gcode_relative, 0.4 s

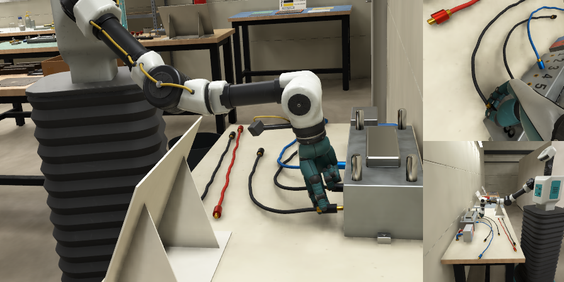R 501 -550 49, 17 -55 -82, 12 83 -54, 10, tips 17 34 125, 24 60 126, 6 60 126, -10 43 56, -22 41 51. Base. Camera 298 -1586 521, -1 96 -29, 100 -2 -9

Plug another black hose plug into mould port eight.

G91 G1 X-10.1 Y2.5 Z-0.2 A0.0 B0.0 C0.0 S0.2
